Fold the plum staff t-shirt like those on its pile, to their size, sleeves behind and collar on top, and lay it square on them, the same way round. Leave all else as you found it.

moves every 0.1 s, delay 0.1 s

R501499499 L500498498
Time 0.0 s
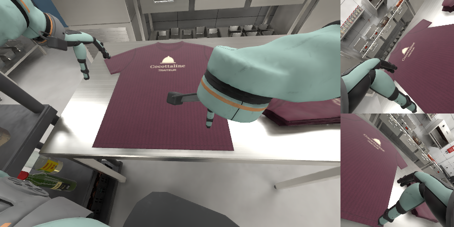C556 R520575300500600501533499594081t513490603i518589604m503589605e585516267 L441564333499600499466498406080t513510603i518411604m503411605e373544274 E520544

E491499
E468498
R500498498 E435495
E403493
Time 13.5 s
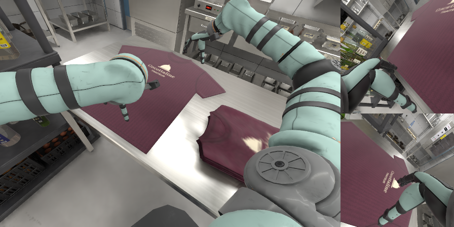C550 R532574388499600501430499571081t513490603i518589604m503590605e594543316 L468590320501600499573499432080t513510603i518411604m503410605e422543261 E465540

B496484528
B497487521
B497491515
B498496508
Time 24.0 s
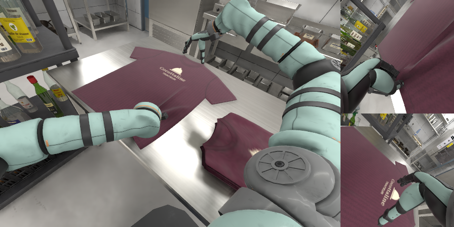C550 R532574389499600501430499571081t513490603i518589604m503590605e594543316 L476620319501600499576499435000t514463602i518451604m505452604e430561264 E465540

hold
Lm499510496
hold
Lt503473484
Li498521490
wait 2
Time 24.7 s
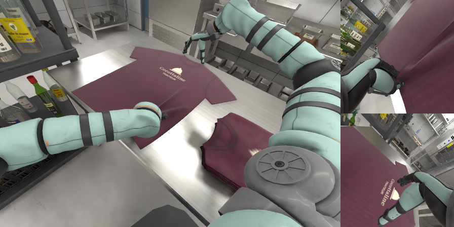C550 R532574388499600501430499571081t513490603i518589604m503590605e594543316 L476620319501600499576499435000t514463602i518452604m502453604e430561263 E465540

Lt503473484m501508496
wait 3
Lt503473484i497522489
hold
L498498498
L495495496m502507497
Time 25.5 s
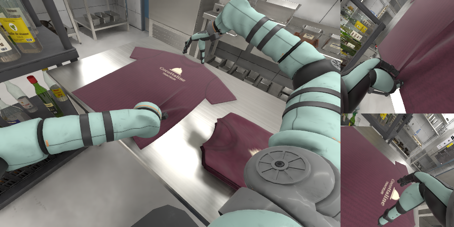C550 R532574389499600501430499571081t513490603i518589604m503590605e594543316 L476620319501600499576499435000t514462602i518451605m502456603e430561264 E465540

L492493494500501500500
L491490492
L490489491
L489491491
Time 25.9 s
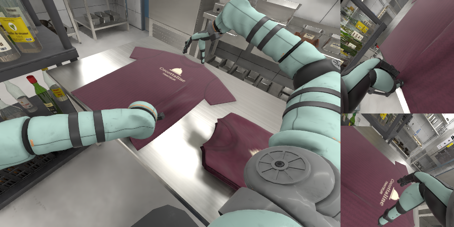C550 R532574388499600501430499571081t513490603i518589604m503590605e594543316 L473617316501600499575499434000t514461602i518451605m505456603e427559262 E465540

L487494490
L486496489499501500500
L485496488
L485496487
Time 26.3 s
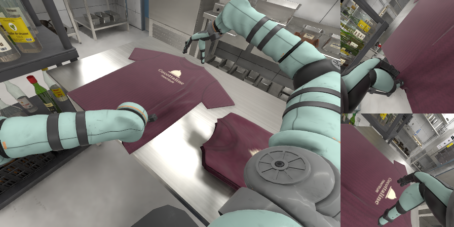C550 R532574388499600501430499571081t513490603i518589604m503590605e594543316 L467615312501600499574498433000t514461602i518451605m505456604e420557260 E465540

L485496486500500500500
L484497485
L483497485500501500500
L482497485e482502488
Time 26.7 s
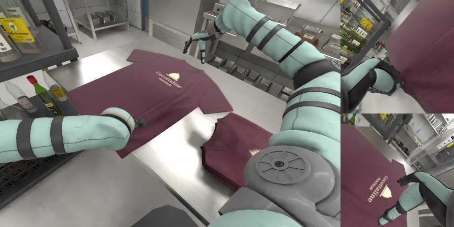C550 R532574388499600501430499571081t513490603i518589604m503590605e594543316 L460614306501600499574498433000t514461602i518451605m505456604e412555256 E465540

L483497485e483503488
L483498486
L483498486
L484498485
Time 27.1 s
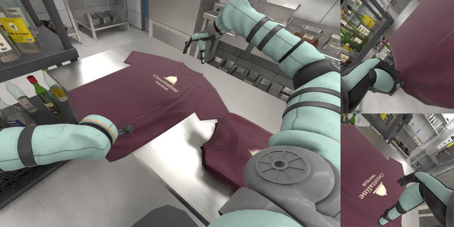C550 R532574388499600501430499571081t513490603i518589604m503590605e594543316 L453613300501600499574498432000t514461602i518451605m505456604e404555251 E465540

L485498485499501500500
L485498486
L486498488
L488498489500500501500
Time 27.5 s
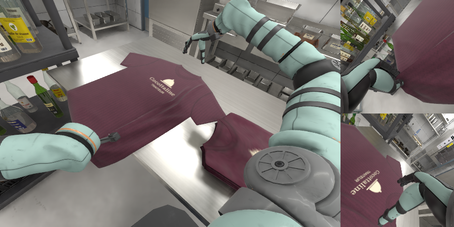C550 R532574388499600501430499571081t513490603i518589604m503590605e594543316 L446613295502600499573498431000t514461602i518451605m505456604e397554245 E465540

L491498492
L495498496
L499499498
hold
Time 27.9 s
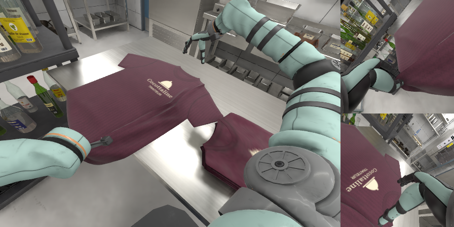C550 R532574388499600501430499571081t513490603i518589604m503590605e594543316 L443613292501600499573499431000t514461602i518451605m505456604e394554242 E465540

hold
hold
hold
hold
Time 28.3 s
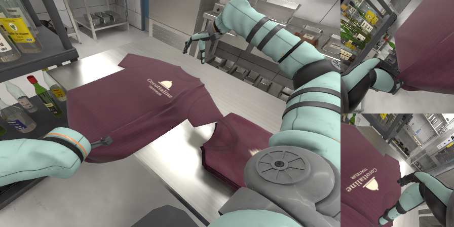C550 R532574388499600501430499571081t513490603i518589604m503590605e594543316 L443613292501600498573498431000t514461602i518451605m505456604e394554242 E465540

hold
hold
hold
hold
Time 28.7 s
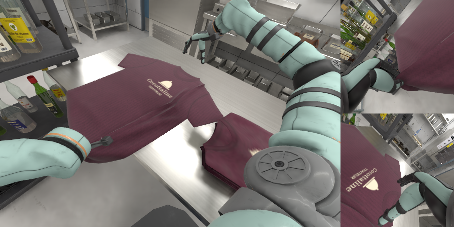C550 R532574388499600501430499571081t513490603i518589604m503590605e594543316 L443613292501600498573498431000t514461602i518451605m505456604e394554242 E465540

hold
hold
hold
hold
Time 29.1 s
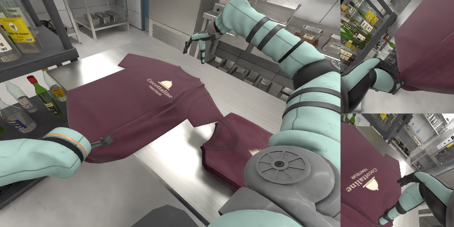C550 R532574388499600501430499571081t513490603i518589604m503590605e594543316 L443613292501600498573498431000t514461602i518451605m505456604e394554242 E465540

hold
hold
hold
hold
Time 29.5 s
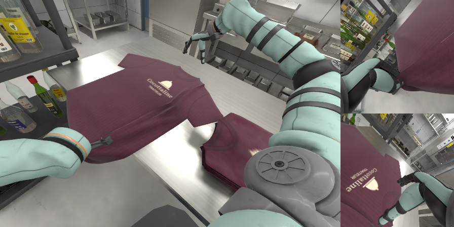C550 R532574388499600501430499571081t513490603i518589604m503590605e594543316 L443613292501600498573498431000t514461602i518451605m505456604e394554242 E465540

hold
hold
hold
hold
R506504501t500501500i500499500m500498500
